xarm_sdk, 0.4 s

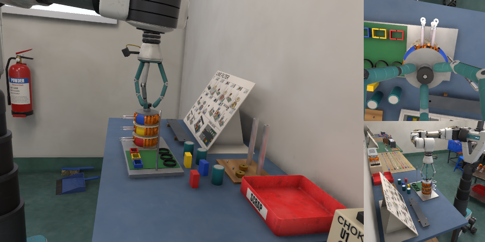R 471 -117 164, 0 0 -100, 63 78 0, 33, tips 0 -23 199, 20 11 199, -20 11 199. Base. Camera 97 -971 373, 50 82 -27, 86 -50 9
arm.set_servo_cartesian([470.6, -117.2, 164.0, -180.0, -0.2, 141.3])
arm.set_gripper_position(161)
arm.move_thumb(0.0, -22.6, 198.9)
arm.move_index(20.1, 11.4, 199.0)
arm.move_middle(-20.3, 11.3, 199.2)
base.move(0.0, 0.0, 0.0)

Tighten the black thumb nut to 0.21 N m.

arm.set_servo_cartesian([470.9, -116.6, 164.9, -179.9, -0.3, 125.0])
arm.set_gripper_position(109)
arm.move_thumb(0.0, -15.6, 198.9)
arm.move_index(13.7, 7.9, 199.0)
arm.move_middle(-13.3, 7.8, 199.2)
